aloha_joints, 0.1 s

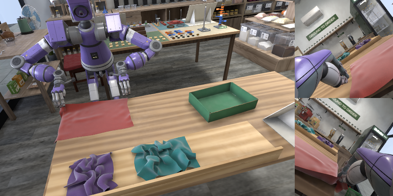R joints 59 68 -69 134 -28 -64 94, 484 -209 52, 59 0 -81, 81 0 59, 0, tips 14 42 125, 23 48 125, 3 49 125, -12 47 122. L joints 67 61 -82 134 -32 -73 96, 476 168 45, 61 -1 -80, -80 0 -61, 0, tips 14 -45 124, 21 -52 126, 4 -51 125, -13 -52 122. Torso joints 382. Base. Camera 1447 140 658, -81 14 -57, 22 97 -7
[1.175, 1.061, -1.439, 2.342, -0.553, -1.280, 1.672, 0.00, 0.014, -0.045, 0.124, 0.021, -0.052, 0.126, 0.004, -0.051, 0.125, -0.013, -0.052, 0.122, 1.023, 1.180, -1.211, 2.338, -0.489, -1.122, 1.648, 0.00, 0.014, 0.042, 0.125, 0.023, 0.048, 0.125, 0.003, 0.049, 0.125, -0.012, 0.047, 0.122, 0.382, 0.000, 0.000, 0.000]

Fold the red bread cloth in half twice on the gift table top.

[1.104, 1.032, -1.470, 2.328, -0.704, -1.318, 1.711, 0.02, 0.015, -0.039, 0.125, 0.022, -0.057, 0.126, 0.004, -0.053, 0.125, -0.013, -0.054, 0.122, 1.024, 1.180, -1.211, 2.338, -0.489, -1.122, 1.648, 0.00, 0.017, 0.061, 0.117, 0.020, 0.037, 0.120, 0.004, 0.043, 0.122, -0.013, 0.047, 0.122, 0.382, 0.000, 0.000, 0.000]
